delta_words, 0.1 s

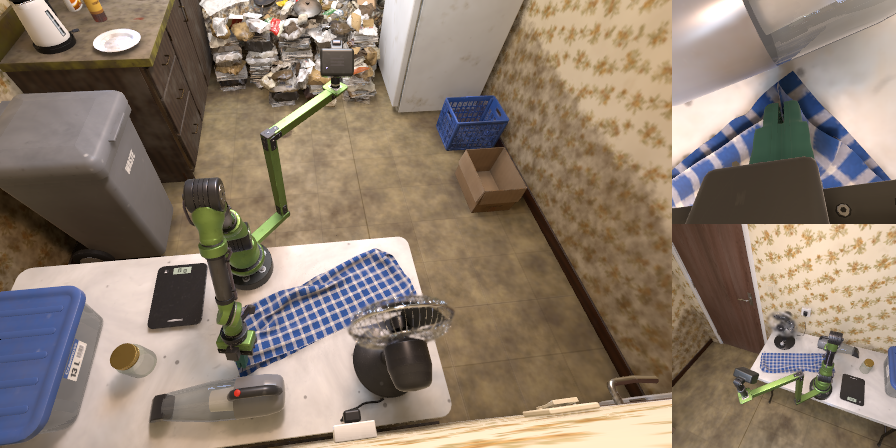R -243 1022 182, 1 93 -36, -100 4 7, 3. Camera 1819, 2 84 55, 100 -3 0

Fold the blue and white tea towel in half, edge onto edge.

R left 2 down 16 open 3
